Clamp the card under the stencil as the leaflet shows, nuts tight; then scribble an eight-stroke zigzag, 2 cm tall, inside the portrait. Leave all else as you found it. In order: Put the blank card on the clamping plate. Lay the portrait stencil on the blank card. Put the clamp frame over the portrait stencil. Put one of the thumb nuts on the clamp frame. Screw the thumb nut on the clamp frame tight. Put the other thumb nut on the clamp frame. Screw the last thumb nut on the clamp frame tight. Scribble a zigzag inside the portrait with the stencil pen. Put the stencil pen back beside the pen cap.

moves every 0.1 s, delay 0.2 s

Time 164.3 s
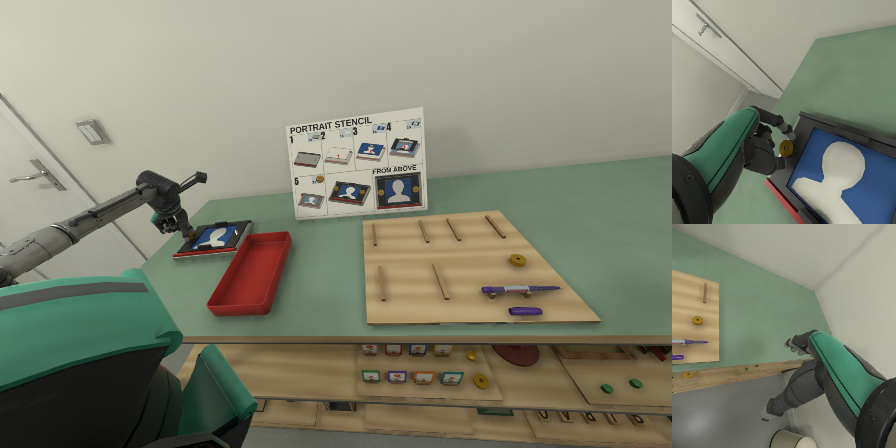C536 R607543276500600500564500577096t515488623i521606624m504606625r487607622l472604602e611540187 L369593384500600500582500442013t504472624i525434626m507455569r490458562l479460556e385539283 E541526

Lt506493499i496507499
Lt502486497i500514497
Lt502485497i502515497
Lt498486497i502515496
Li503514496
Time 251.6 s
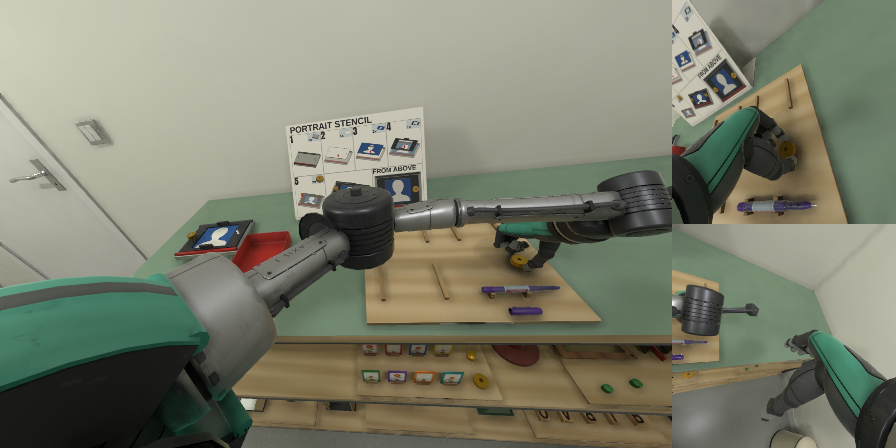C536 R607543276500600500564500577096t515488623i521606624m504606625r487607622l472604602e611540187 L581597332500600500519500402013t515474625i515436626m506456574r490459566l479461559e500548310 E541526

Lt501487497l501499497
Lm500500497r500500497
Lm500500497r500500497l501499498
Lm500500497l500500498
Lm500500497r500500497l500500498
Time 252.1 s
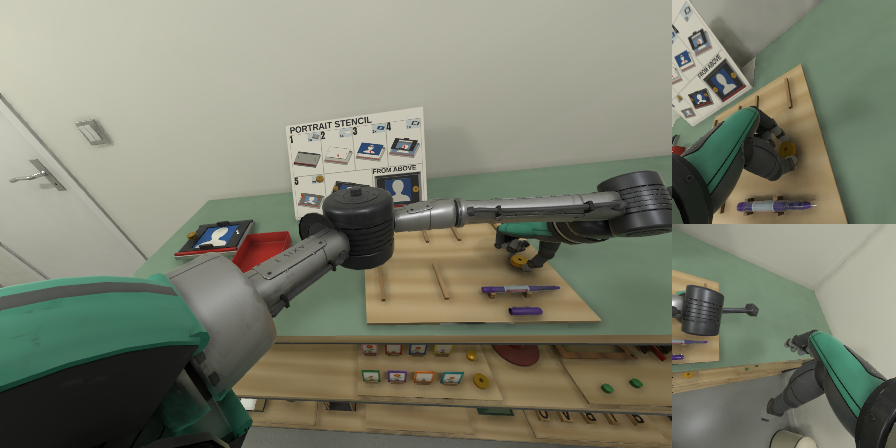C536 R607543276500600500564500577096t515488623i521606624m504606625r487607622l472604602e611540187 L581597331500600500519500402012t515473624i516437625m506456570r490459563l479460556e500548310 E541526

L500497499
L500484499m500500497r500499497l500499498e500490501
L497470500e499483504
L486461504500499500500m500500497r500499497l500499498
L473464508500497500500e479481518
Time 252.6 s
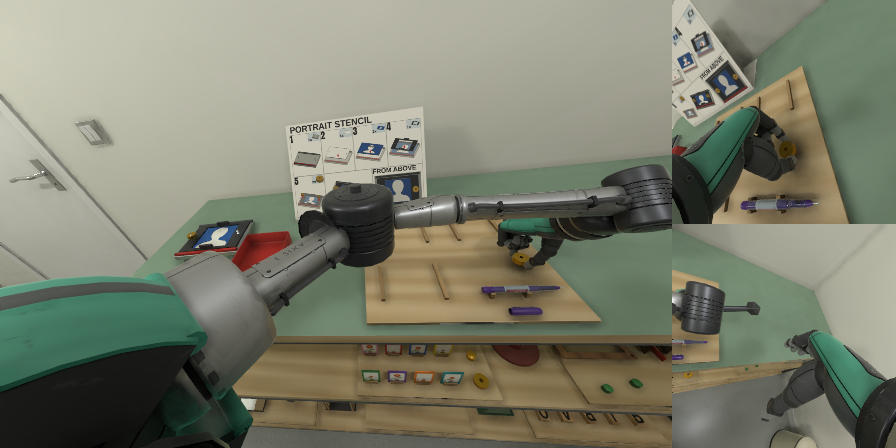C536 R607543276500600500564500577096t515488623i521606624m504606625r487607622l472604602e611540187 L581589331500600500519500402012t515473624i516437625m506456565r490459558l478459553e500545311 E541526

L459476514500495500500e465478525
L450489516500493501500m500499498r500499499l500499499e459475525
L444497518500492501500e452475524
L443497519499493501500e451471519
L442500519499493501500e450477515
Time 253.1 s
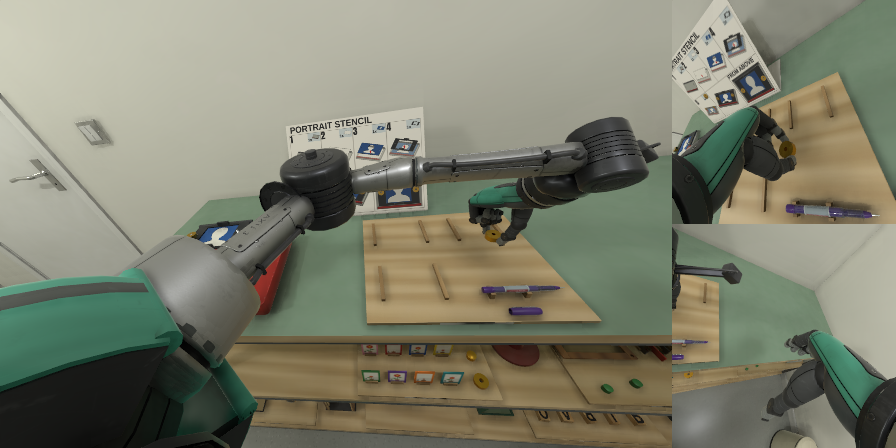C536 R607543276500600500564500577096t515488623i521606624m504606625r487607622l472604602e611540187 L558581339501600501529501404012t515473624i516437625m506455562r490458556l478458551e483534322 E541526

L443500518499492501500e449488512
L442502517499492501500e451497509
L442502518499492501500
L442498518500493500500
L441498517500493501500
